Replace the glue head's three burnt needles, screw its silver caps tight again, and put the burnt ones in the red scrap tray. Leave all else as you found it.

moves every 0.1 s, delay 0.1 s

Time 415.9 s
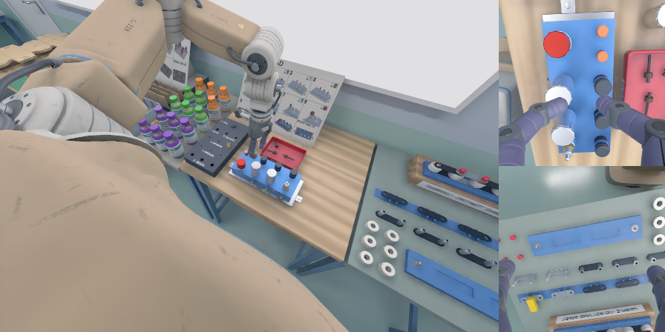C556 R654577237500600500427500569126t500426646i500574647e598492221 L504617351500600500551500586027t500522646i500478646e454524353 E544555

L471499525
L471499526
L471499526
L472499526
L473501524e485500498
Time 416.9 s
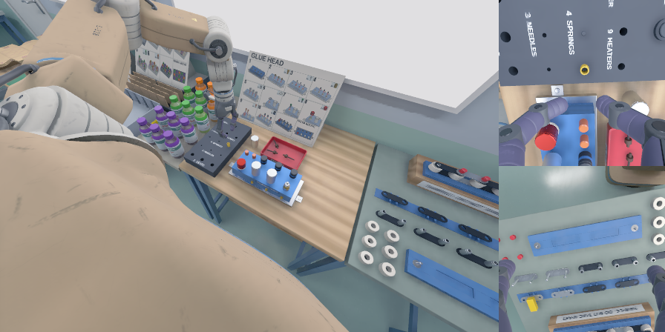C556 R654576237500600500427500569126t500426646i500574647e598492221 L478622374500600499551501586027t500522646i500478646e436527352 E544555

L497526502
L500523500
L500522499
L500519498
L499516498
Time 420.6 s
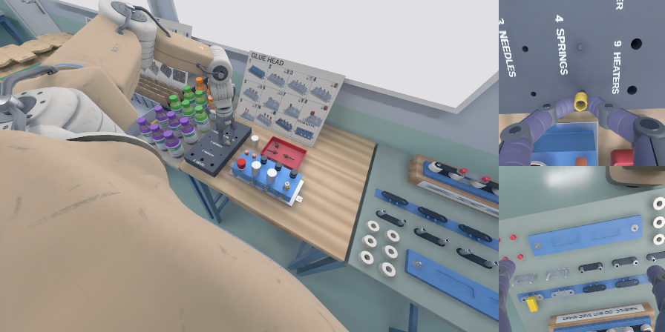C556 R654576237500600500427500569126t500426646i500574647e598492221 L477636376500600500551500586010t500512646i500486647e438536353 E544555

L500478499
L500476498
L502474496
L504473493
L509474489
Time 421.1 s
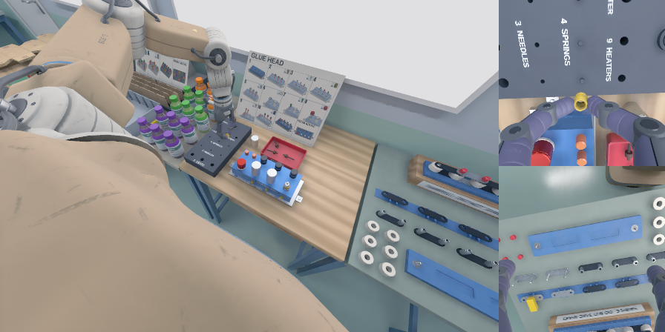C556 R654576237500600500427500569126t500426646i500574647e598492221 L477625375500600500551500586010t500512646i500486647e435531352 E544555

L514476485
L520482480t500496499i500506498
L523490476i500505498e518492502
L525495473e521492502
L526497472e523496503
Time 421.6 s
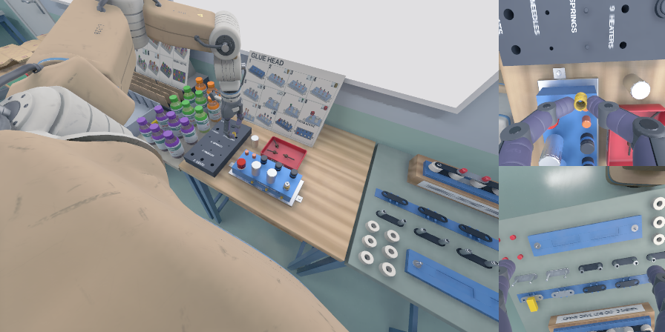C556 R654576237500600500427500569126t500426646i500574647e598492221 L487616367500600500551500586009t500512646i500486647e439526352 E544555

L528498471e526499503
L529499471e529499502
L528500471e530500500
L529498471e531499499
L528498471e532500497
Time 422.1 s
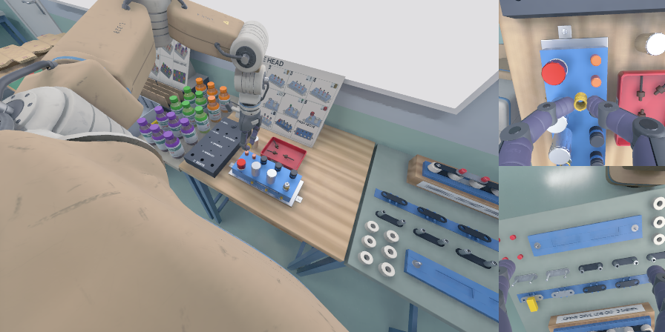C556 R654577237500600500427500569126t500426646i500574647e598492221 L501617353500600500551500586009t500512646i500486646e451525353 E544555

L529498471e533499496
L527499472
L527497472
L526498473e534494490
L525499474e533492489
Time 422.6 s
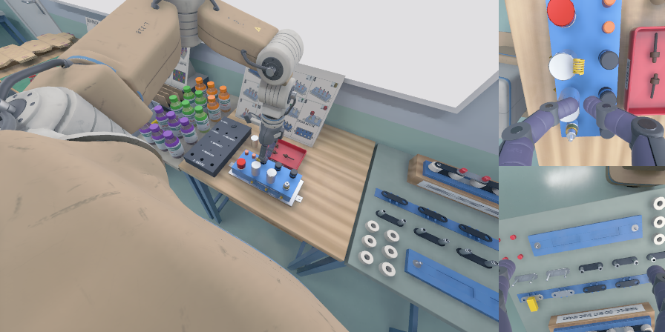C556 R654576237500600500427500569126t500426646i500574647e598492221 L516616339500600500551500586003t500509645i500490645e467525351 E544555

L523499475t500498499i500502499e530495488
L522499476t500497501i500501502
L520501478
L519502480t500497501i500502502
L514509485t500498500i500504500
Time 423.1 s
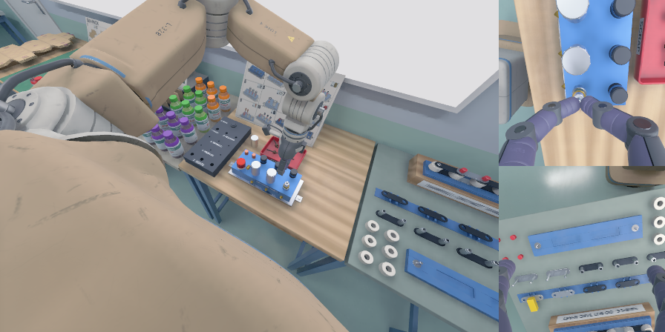C556 R654576237500600500427500569126t500426646i500574647e598492221 L528616328499600500551500586000t500506646i500491647e482522345 E544555

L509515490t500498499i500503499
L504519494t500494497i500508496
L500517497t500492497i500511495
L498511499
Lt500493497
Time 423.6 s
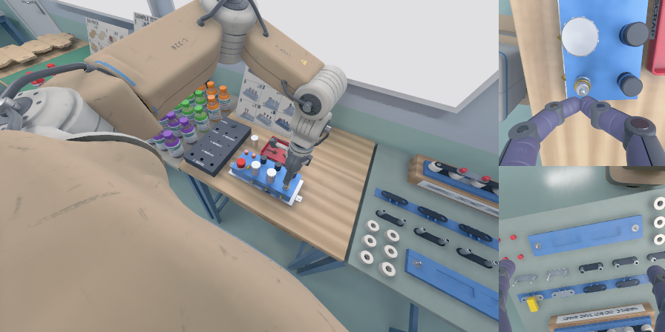C556 R654576237500600500427500569126t500426646i500574647e598492221 L532624324499600500551500586000t500505646i500493646e489528343 E544555

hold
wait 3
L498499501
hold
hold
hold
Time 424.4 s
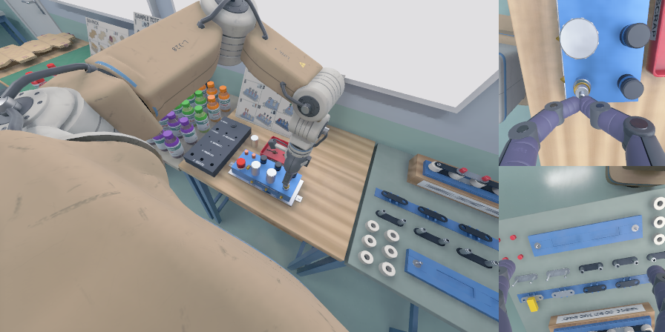C556 R654576237500600500427500569126t500426646i500574647e598492221 L531625324500600500551500586000t500504646i500492647e489529343 E544555

L498493499t500496497i500508496
L498487500t500505499i500499498
L496483501t500514500i500489500
L492483504t500516501i500485501
L487487507i500488501
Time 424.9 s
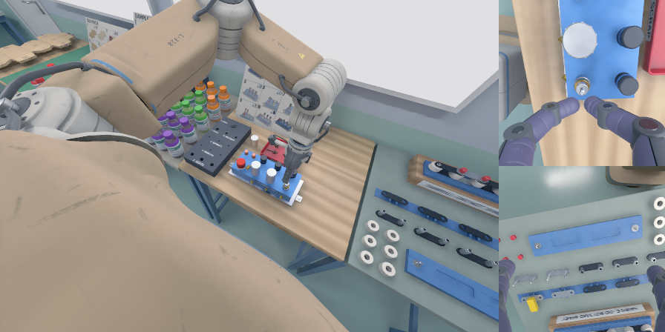C556 R654576237500600500427500569126t500426646i500574647e598492221 L530619325500600500551500586016t500517646i500484646e486525344 E544555

L482492510
L478496513500501500500
L476498515
L474499515
L474499515e477497508
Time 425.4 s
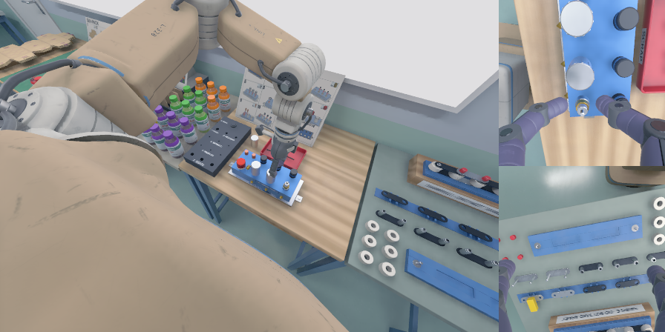C556 R654576237500600500427500569126t500426646i500574647e598492221 L521618331500600500552500586027t500522646i500478646e478524348 E544555

L474499515
L473498516500501500500
L473499516
L473499516
L474500515
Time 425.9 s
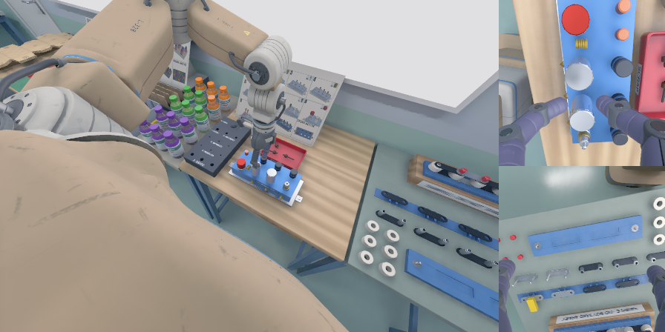C556 R654576237500600500427500569126t500426646i500574647e598492221 L507618340500600500552500585027t500522646i500478646e460524352 E544555

L475501514
L480509511
L486517508501501500500
L492521503
L497520500
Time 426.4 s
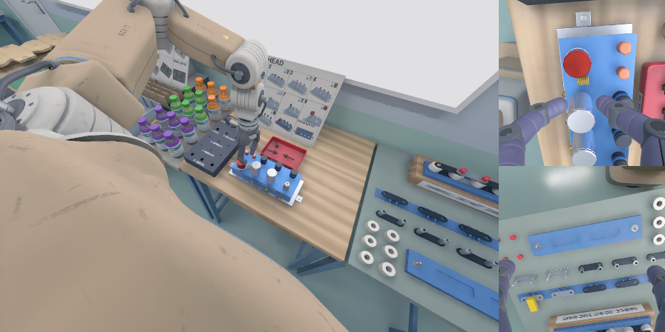C556 R654576237500600500427500569126t500426646i500574647e598492221 L498624345500600500553500585027t500522646i500478646e452528353 E544555

L499519499e507509501
L500518499500500500500
L500517499
L499514498
L500508499
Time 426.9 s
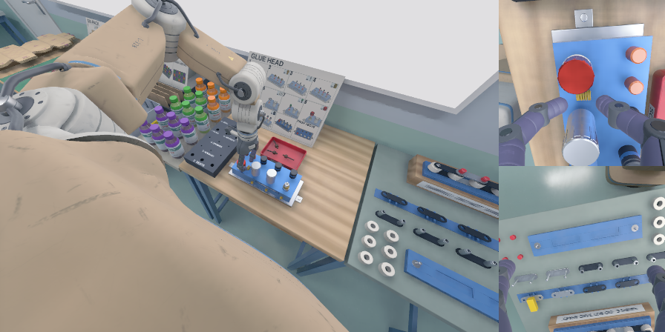C556 R654577237500600500427500569126t500426646i500574647e598492221 L498634345500600500553500585027t500522646i500478646e454533354 E544555

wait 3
L499498499
hold
L500500499
L501501499
L501503499
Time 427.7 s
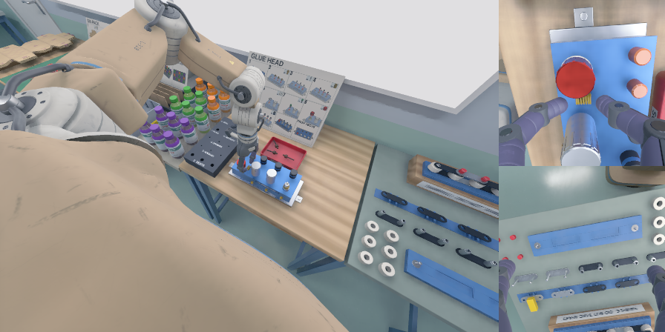C556 R654577237500600500427500569126t500426646i500574647e598492221 L498635345500600500553500585027t500522646i500478646e455534354 E544555

L500504500
L500504500
L500502499
L499501499
hold
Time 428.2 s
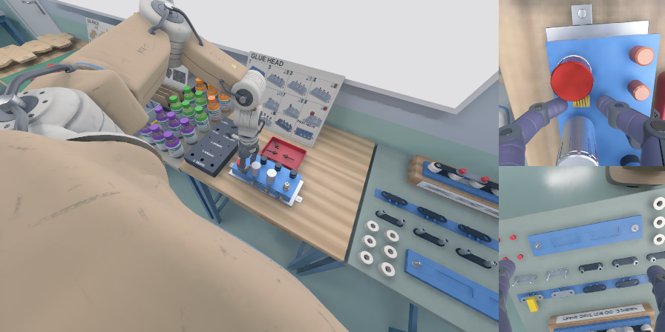C556 R654577237500600500427500569126t500426646i500574647e598492221 L499638345500600500553500585027t500522646i500478646e456536354 E544555

hold
hold
Lt500494500i500505500
hold
Lt500494499
Lt500494500i500505500
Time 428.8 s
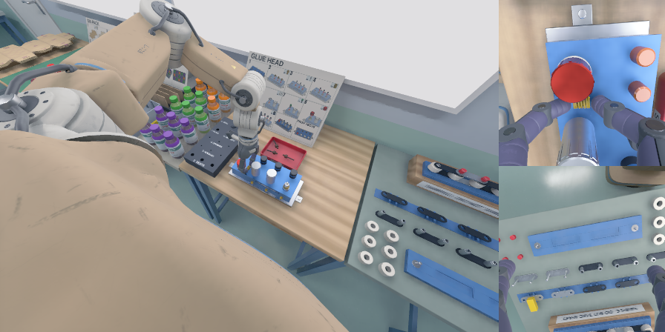C556 R654577237500600500427500569126t500426646i500574647e598492221 L498638345500600500553500585018t500517646i500482646e456536354 E544555

Lt500495500i500505500
Lt500499499i500503499
Lt500496497i500508496
Li500509496
Lt500494498
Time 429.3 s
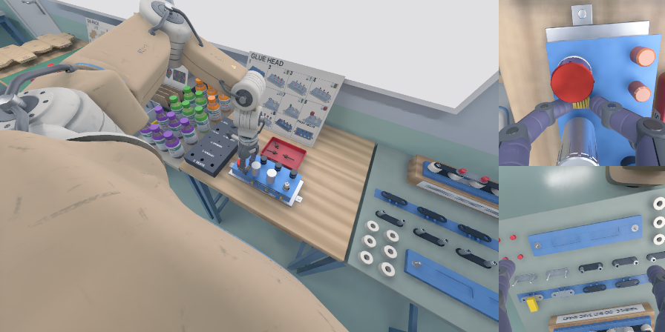C556 R654577237500600500427500569126t500426646i500574647e598492221 L498638345500600500553500585014t500515646i500484646e456536354 E544555

Li500507498
hold
Li500507498
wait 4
L500497499
L500496499
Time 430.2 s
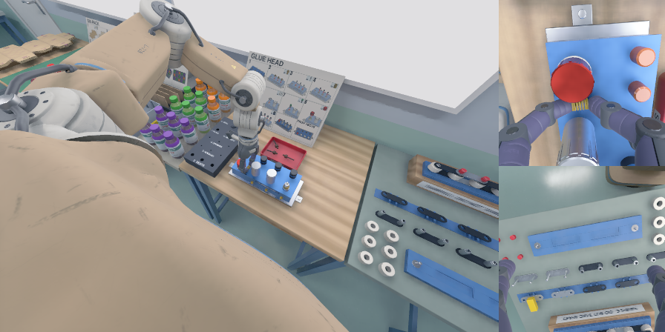C556 R654577237500600500427500569126t500426646i500574647e598492221 L498638345500600500553500585013t500514646i500484646e456536354 E544555

L500493499
L499492499
L499490499
L499489498
L500487498
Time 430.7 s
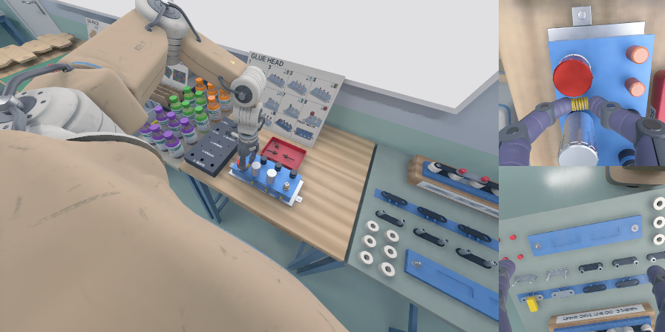C556 R654577237500600500427500569126t500426646i500574647e598492221 L499634345500600500553500585013t500514646i500485646e455534354 E544555

L500488499
L500492499
hold
L499498499
hold
L499498499
L499492499
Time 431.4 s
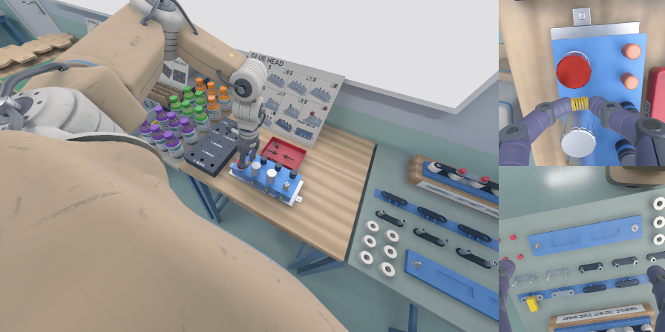C556 R654577237500600500427500569126t500426646i500574647e598492221 L499631345500600500553500585013t500514646i500485646e454532354 E544555

L499486500
L498484505
L497486511
L494491517
L492496520
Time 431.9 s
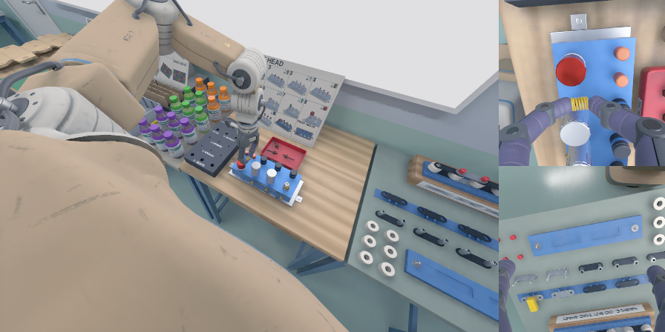C556 R654577237500600500427500569126t500426646i500574647e598492221 L498626348500600500553500585013t500514646i500485646e452529353 E544555

L490499523
L490499526
L491499528
L491499528e498497500
L490498530
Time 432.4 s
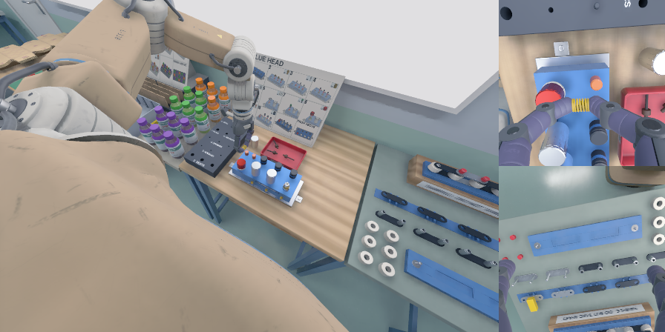C556 R654577237500600500427500569126t500426646i500574647e598492221 L494625360500600500553500585011t500513646i500485646e447529353 E544555

L490497531
L490498532e501505500
L490499530e503508501
L490499530
L490498533
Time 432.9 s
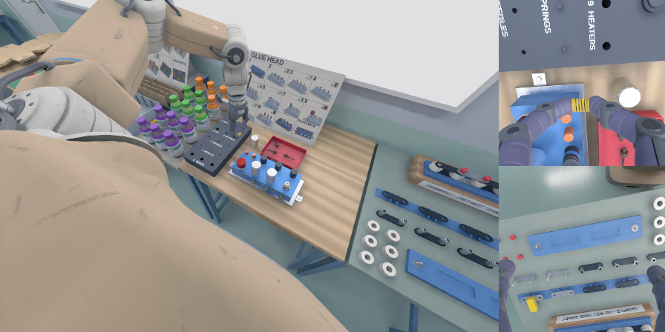C556 R654576237500600500427500569126t500426646i500574647e598492221 L489624376500600499553500585011t500513646i500485646e446529353 E544555

L490499533
L490498532e517509501
L490498529e519510500
L490499527e524511499
L491500527e531515497
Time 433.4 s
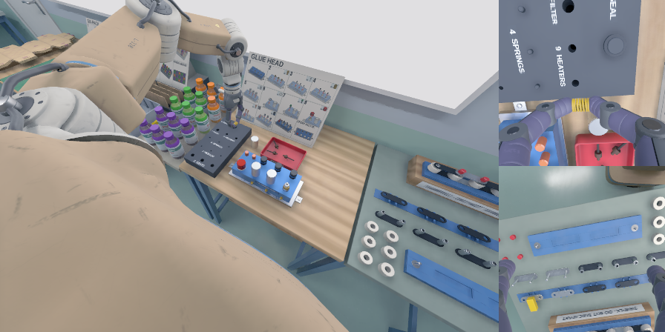C556 R654577237500600500427500569126t500426646i500574647e598492221 L483626395500600499553500585011t500513646i500485646e455534353 E544555

L492503525e539523495
L493509521e541530492
L495511516
L497514510
L498517504e505518496
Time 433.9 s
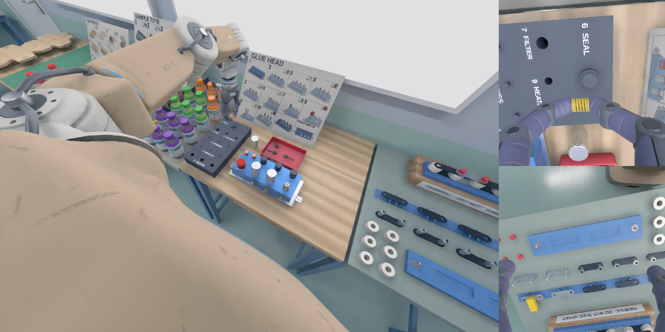C556 R654577237500600500427500569126t500426646i500574647e598492221 L479630406500600499553500585011t500513645i500485646e470546350 E544555

L499517499
L498514497
L498508497
hold
hold
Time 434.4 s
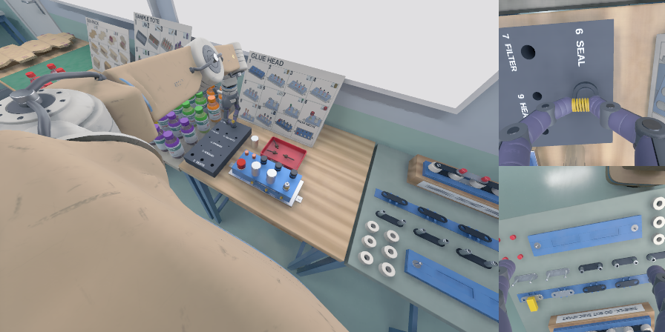C556 R654577237500600500427500569126t500426646i500574647e598492221 L479637407500600500553500585011t500513645i500485646e470550350 E544555

L499497497501500500500
hold
hold
hold
hold
L500498496e504506498
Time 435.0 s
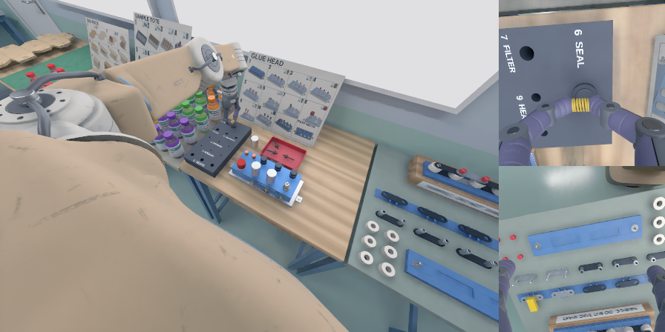C556 R654577237500600500427500569126t500426646i500574647e598492221 L479637407500600501553500585011t500513645i500485646e469550350 E544555

Le505506498
hold
L499497496
hold
hold
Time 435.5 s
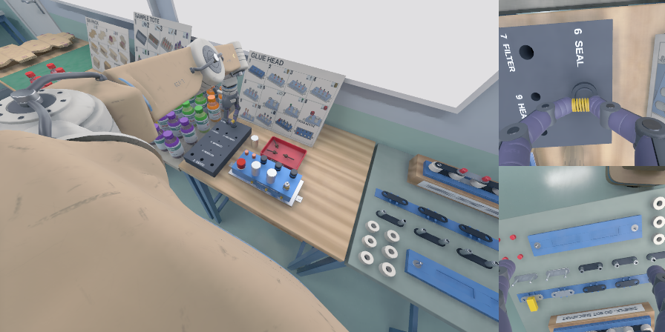C556 R654576237500600500427500569126t500426646i500574647e598492221 L479636407500600501553500585011t500513645i500485646e470550350 E544555

L499499497
L499500497
L500501496e499500500
L500501495500500499500e497497501
L500500496
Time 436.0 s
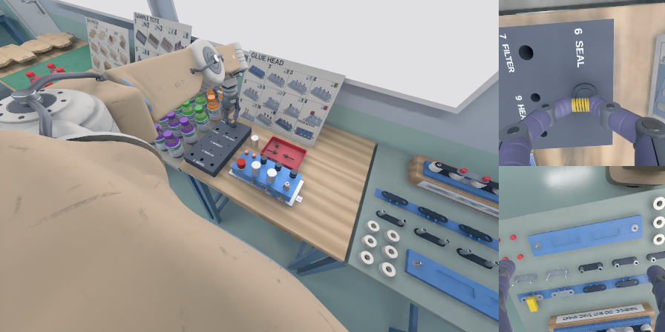C556 R654576237500600500427500569126t500426646i500574647e598492221 L479637407500600500553500585011t500513645i500485646e470550350 E544555

L499500497
hold
hold
hold
hold
Le505506497
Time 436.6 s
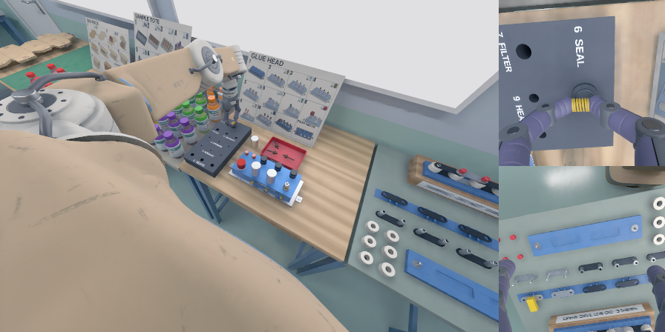C556 R654577237500600500427500569126t500426646i500574647e598492221 L480639407501600500553499585011t500513645i500485646e469551350 E544555

L498497497
hold
hold
hold
L498499496
hold
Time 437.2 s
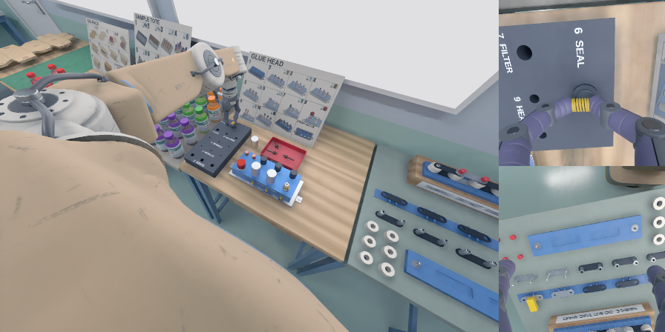C556 R654577237500600500427500569126t500426646i500574647e598492221 L479639407501600500553499585011t500513645i500485646e470552349 E544555

L498499496
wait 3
Lt500497499i500505499
Lt500499500i500502500
Lt500501500i500499500
Lt500503500i500497500
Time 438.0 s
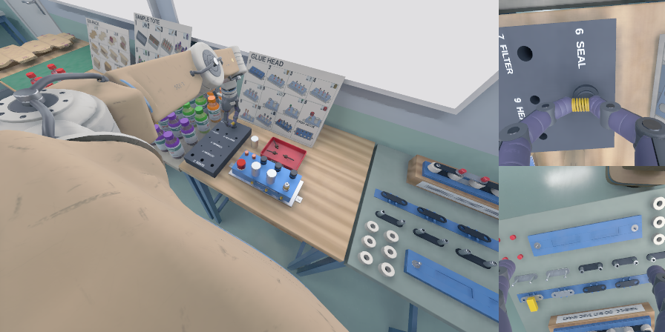C556 R654577237500600500427500569126t500426646i500574647e598492221 L479639407501600500553499585012t500514646i500485647e469552349 E544555

L499498497t500505500i500495500
hold
Lt500504500i500498500
Li500499500
Lt500502500i500499500
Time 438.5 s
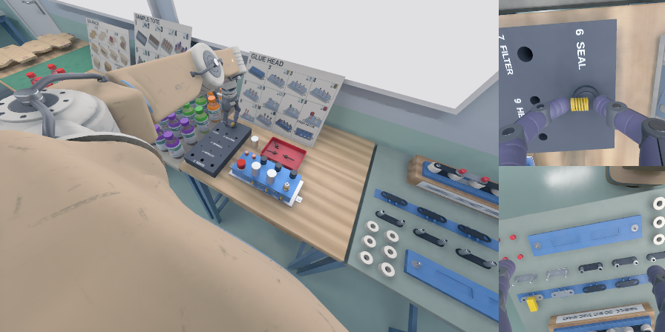C556 R654577237500600500427500569126t500426646i500574647e598492221 L479639407501600500553499585023t500520646i500480647e470552349 E544555

hold
L500498496
hold
hold
L499497497
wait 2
L499496497
L498495497500500501500e504504498
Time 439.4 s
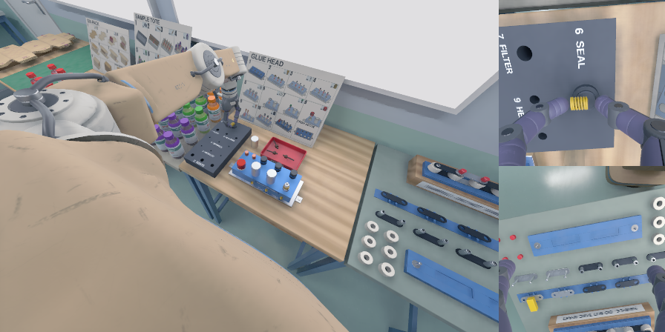C556 R654577237500600500427500569126t500426646i500574647e598492221 L479639407501600500553499585025t500521646i500479647e470552349 E544555

L498493496e505503499
L499491496
L499488497
L498487497500499499500
L497490496501493496500
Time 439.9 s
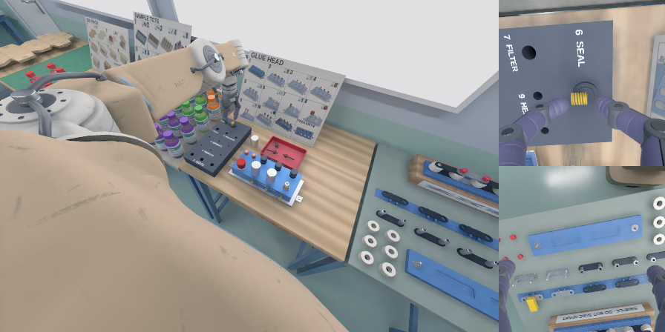C556 R654576237500600500427500569126t500426646i500574647e598492221 L479635407500600500553500585025t500521646i500479647e470550350 E544555

L497493496502487492500e490496503
L497494496502485491500e490499502
L497493496502485491500e500502500
L497494494502486492500e504500499
L498497492500489494500e496495502
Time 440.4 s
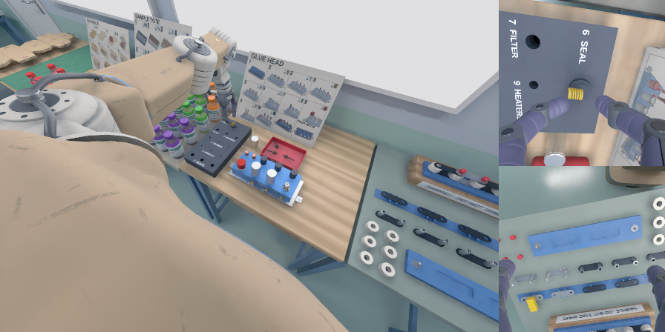C556 R654577237500600500427500569126t500426646i500574647e598492221 L478632408514599507530489595025t500521646i500479647e468549350 E544555

L499498491499494497500e487493505
hold
L499497496
hold
hold
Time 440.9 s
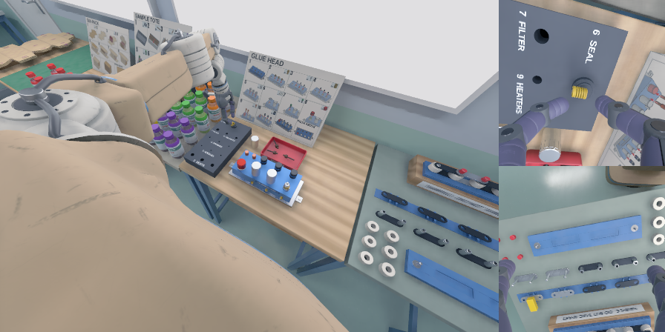C556 R654577237500600500427500569126t500426646i500574647e598492221 L478633406516598506525490596025t500521646i500479647e466547351 E544555

hold
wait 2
L501498496
L501498495
hold
L500497496500500499500
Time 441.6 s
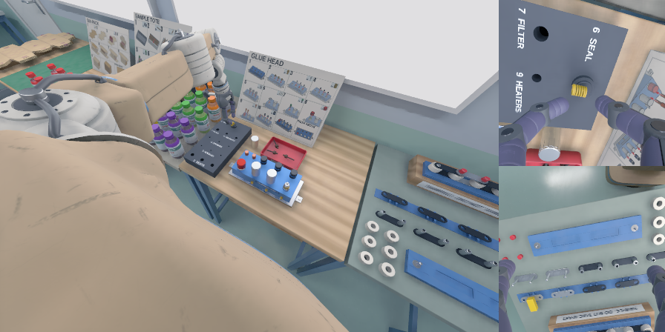C556 R654577237500600500427500569126t500426646i500574647e598492221 L478633406516598506525490596025t500521646i500479647e466547351 E544555

L500497496
L500498496500500500500
L499496494499499501500
L497493490496497503500e486502503
L498490489495495504500e485500503
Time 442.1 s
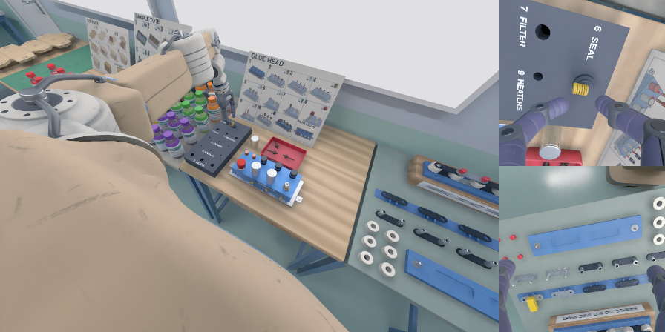C556 R654577237500600500427500569126t500426646i500574647e598492221 L479632406516599505524491597025t500521646i500479647e465547351 E544555

L496493485493494505500e489498502
L495496483494490502500e479497503
L494497485497486499500e462501503
L495494491500483496500e457502501
L496495492501483495500e463502499
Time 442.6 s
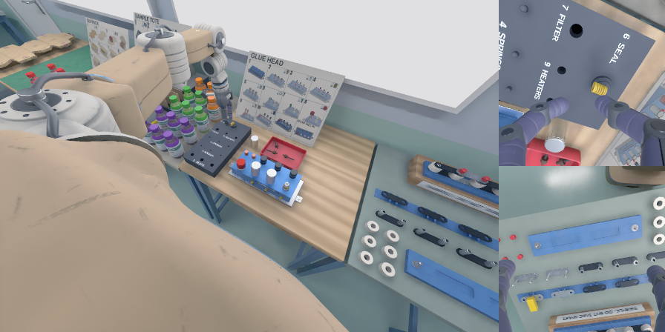C556 R654577237500600500427500569126t500426646i500574647e598492221 L477630401512599500507499600025t500521646i500479647e452547353 E544555

L497496492501483496500e470501497
L498496492500483496500e475499497
L498497492500483495500e477501496
L498496493500483495500
L497495493500483495500
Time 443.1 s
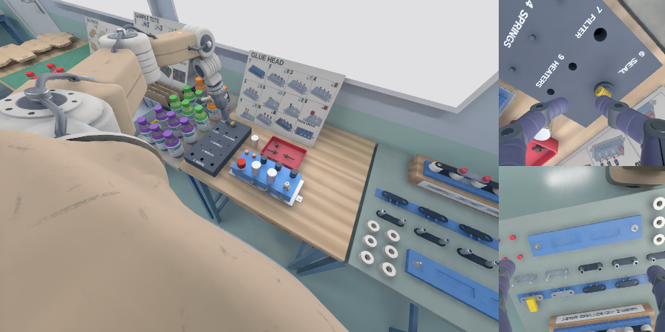C556 R654576237500600500427500569126t500426646i500574647e598493221 L475628398519598506476499597025t500521646i500479647e435547351 E544555

L497497493501483495500
L498499495503484494500
L498501497506484492500
L499502498507484491500
L499502498508484490500
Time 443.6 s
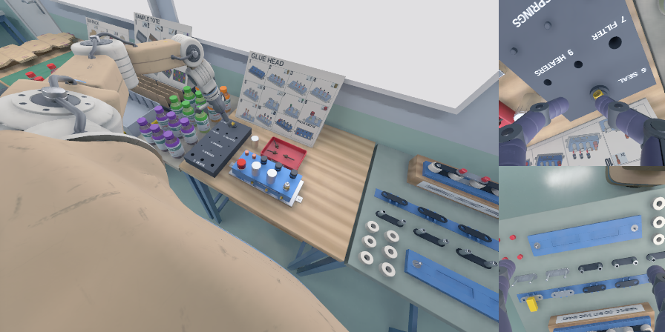C556 R654577237500600500427500569126t500426646i500574647e599492221 L475629397526595518449498586025t500521646i500479647e423548347 E544555

L499502499508484490500
L498502499508485490500
L498502499508485490500
L499502498508484490500
L499503498508484491500
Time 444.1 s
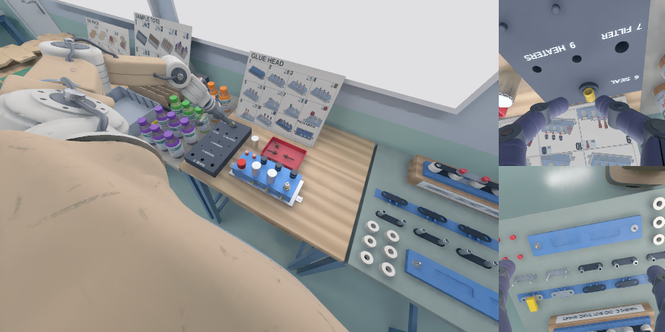C556 R654577237500600500427500569126t500426646i500574647e599492221 L474631398533586539427497568025t500521646i500479647e411547341 E544555

L499503499509485491500
L502507502511490490500
L504511505512496490500
L505511507509499494500
L505509507
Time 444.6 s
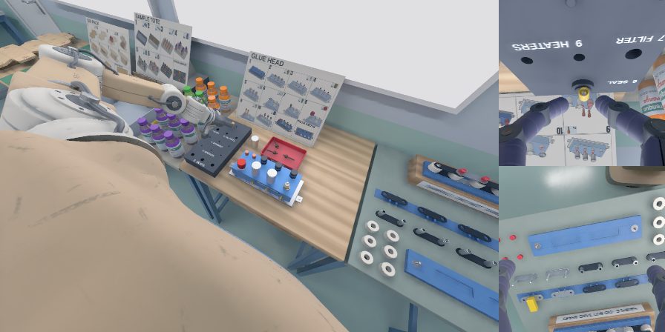C556 R654577237500600500427500569126t500426646i500574647e599492221 L475635400537573558416500553025t500521646i500479647e408549338 E544555

L504505503
L502501500
hold
hold
hold
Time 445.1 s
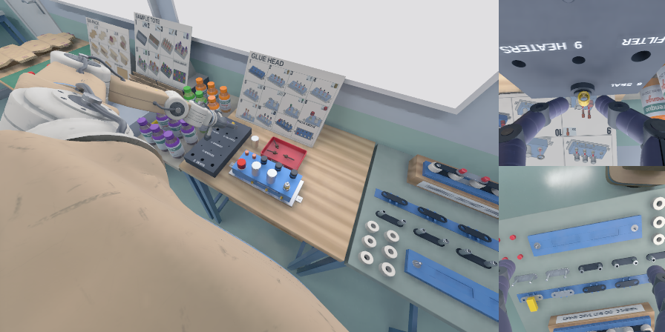C556 R654577237500600500427500569126t500426646i500574647e599492221 L477637401537571560415500553025t500521646i500479647e410552339 E544555

hold
L500498500
L500499501
L501499501
L500498500
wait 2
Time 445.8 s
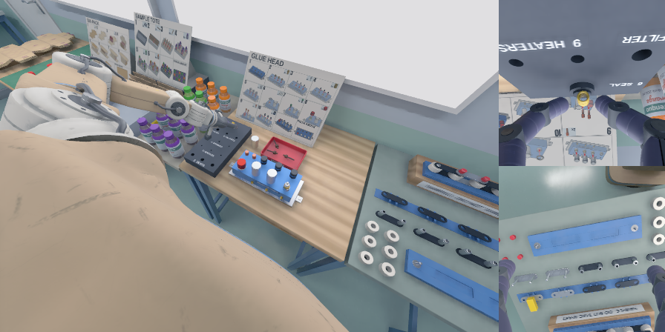C556 R654577237500600500427500569126t500426646i500574647e599492221 L477637402537571560415500553025t500521646i500479647e410552339 E544555

L501500500
L502501501
L502501502
L502501502
L502501502
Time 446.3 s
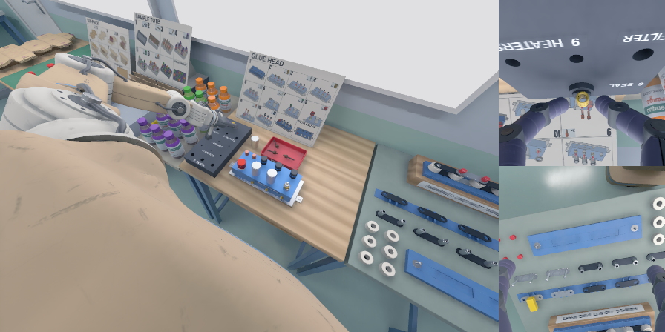C556 R654577237500600500427500569126t500426646i500574647e599492221 L477638403537571559415500553025t500521646i500479647e411553339 E544555

L502501502
L501500501
L500500500
hold
hold
